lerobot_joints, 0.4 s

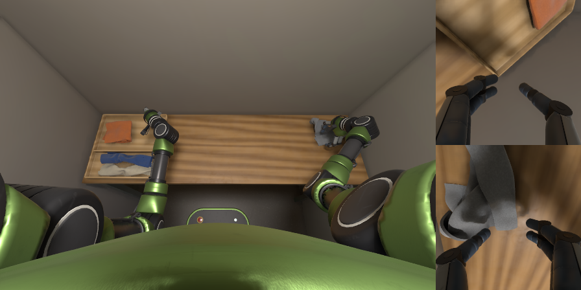R joints 44 19 69 36 -67 116, 517 -551 63, 1 0 -100, -98 -21 -1, 60, tips 0 -39 145, 12 38 146, -12 38 147. L joints -4 -5 97 111 46 91, 589 302 139, 58 25 -78, 46 68 56, 35, tips 0 27 145, 12 -26 146, -12 -26 146. Torso joints 795. Base. Head 0 66. Camera 93 -1 918, 41 0 -91, 0 -100 0
{"right_j1.pos": 43.6, "right_j2.pos": 19.4, "right_j3.pos": 68.6, "right_j4.pos": 36.0, "right_j5.pos": -66.8, "right_j6.pos": 116.0, "right_grip.pos": 47, "right_thumb_x.pos": 0.0, "right_thumb_y.pos": -39.1, "right_thumb_z.pos": 145.3, "right_index_x.pos": 11.5, "right_index_y.pos": 37.6, "right_index_z.pos": 146.2, "right_middle_x.pos": -11.5, "right_middle_y.pos": 37.6, "right_middle_z.pos": 146.5, "left_j1.pos": -3.6, "left_j2.pos": -5.3, "left_j3.pos": 97.1, "left_j4.pos": 110.6, "left_j5.pos": 46.2, "left_j6.pos": 90.9, "left_grip.pos": 28, "left_thumb_x.pos": 0.0, "left_thumb_y.pos": 26.7, "left_thumb_z.pos": 145.3, "left_index_x.pos": 11.5, "left_index_y.pos": -25.6, "left_index_z.pos": 146.4, "left_middle_x.pos": -11.5, "left_middle_y.pos": -26.0, "left_middle_z.pos": 146.4, "t1.pos": 795.1, "forward.pos": 0.0, "left.pos": 0.0, "turn_left.pos": 0.0, "pan.pos": 0.0, "tilt.pos": 65.9}

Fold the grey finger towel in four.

{"right_j1.pos": 43.5, "right_j2.pos": 20.9, "right_j3.pos": 63.2, "right_j4.pos": 36.7, "right_j5.pos": -63.8, "right_j6.pos": 113.8, "right_grip.pos": 48, "right_thumb_x.pos": 0.0, "right_thumb_y.pos": -39.5, "right_thumb_z.pos": 145.2, "right_index_x.pos": 11.5, "right_index_y.pos": 37.9, "right_index_z.pos": 146.2, "right_middle_x.pos": -11.5, "right_middle_y.pos": 38.1, "right_middle_z.pos": 146.4, "left_j1.pos": -4.9, "left_j2.pos": -12.6, "left_j3.pos": 102.6, "left_j4.pos": 105.8, "left_j5.pos": 28.7, "left_j6.pos": 95.2, "left_grip.pos": 28, "left_thumb_x.pos": 0.0, "left_thumb_y.pos": 26.7, "left_thumb_z.pos": 145.3, "left_index_x.pos": 11.5, "left_index_y.pos": -26.2, "left_index_z.pos": 146.4, "left_middle_x.pos": -11.5, "left_middle_y.pos": -26.2, "left_middle_z.pos": 146.6, "t1.pos": 795.1, "forward.pos": 0.0, "left.pos": -0.1, "turn_left.pos": 0.0, "pan.pos": 0.1, "tilt.pos": 65.8}
